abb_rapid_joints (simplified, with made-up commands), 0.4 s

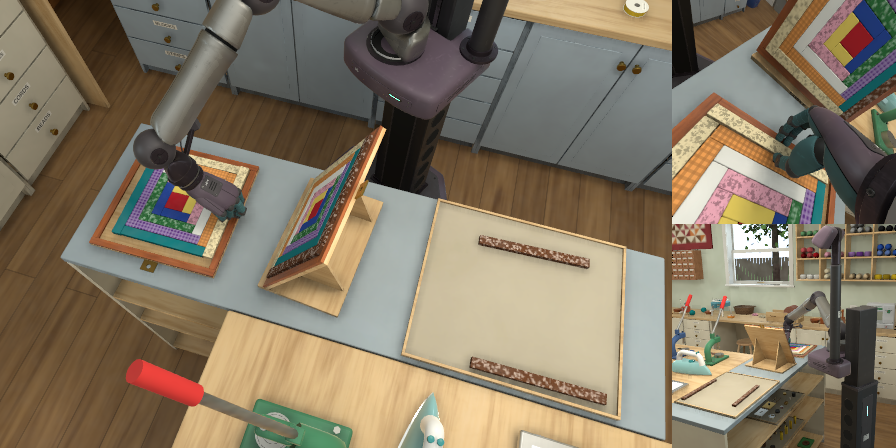R joints 21 65 24 61 4 77 -126, 596 -24 913, 3 -9 -100, -48 88 -9, 17, tips 15 31 124, 24 62 125, 6 63 126, -10 41 60, -21 40 54. Torso joints 745. Base. Camera 819 525 1894, -33 -31 -89, -70 72 1
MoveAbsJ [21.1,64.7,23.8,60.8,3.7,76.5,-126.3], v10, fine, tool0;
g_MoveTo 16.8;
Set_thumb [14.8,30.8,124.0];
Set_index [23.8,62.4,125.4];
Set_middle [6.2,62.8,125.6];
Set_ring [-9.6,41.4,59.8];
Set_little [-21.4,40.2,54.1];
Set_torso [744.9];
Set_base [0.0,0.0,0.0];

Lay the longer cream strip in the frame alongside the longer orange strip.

MoveAbsJ [20.7,63.5,23.4,62.7,3.1,74.2,-125.9], v20, fine, tool0;
g_MoveTo 17.1;
Set_thumb [14.3,29.3,124.3];
Set_index [23.7,63.2,125.3];
Set_middle [6.3,64.2,125.7];
Set_ring [-9.7,41.5,59.3];
Set_little [-21.0,40.6,53.9];
Set_base [0.0,0.2,0.0];
